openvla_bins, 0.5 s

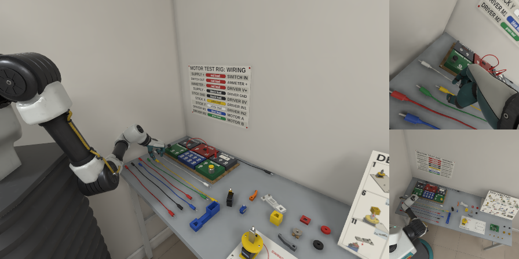R -203 148 1033, 4 88 47, 75 -34 57, 18, tips 15 25 124, 15 71 126, 6 44 72, -10 40 64, -21 39 58. Base. Camera 580, -7 -91 -41

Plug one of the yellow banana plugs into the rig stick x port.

187 141 61 111 139 108 47 128 128 128 128 128 128 128 128 130 128 128 129 128 128 129 128 128 128
